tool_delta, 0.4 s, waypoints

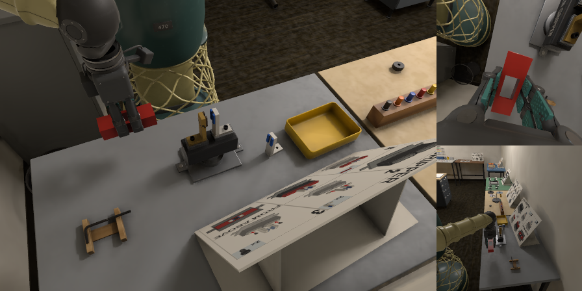R -189 480 411, 0 100 0, 39 0 -92, 37. Camera 601, 0 81 58, 100 0 0

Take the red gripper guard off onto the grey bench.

R489501565499500501463
